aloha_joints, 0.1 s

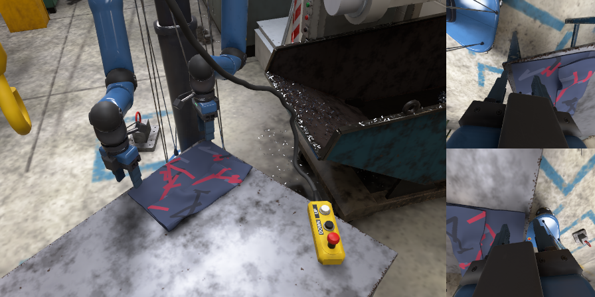R joints 3 24 88 0 -112 37, 569 -239 919, 0 0 -100, -63 -77 0, 51. L joints -31 6 113 0 -113 132, 419 14 917, 10 -5 -99, 98 20 9, 52. Torso joints 708. Camera 1293 -76 1623, -73 12 -67, 22 97 -6
[-0.538, 0.105, 1.977, -0.006, -1.971, 2.307, 0.55, 0.047, 0.421, 1.539, 0.000, -1.958, 0.638, 0.55, 0.708]

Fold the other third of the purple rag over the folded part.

[-0.532, 0.126, 1.889, 0.001, -1.971, 2.304, 0.55, 0.039, 0.416, 1.485, 0.000, -1.899, 0.645, 0.55, 0.708]
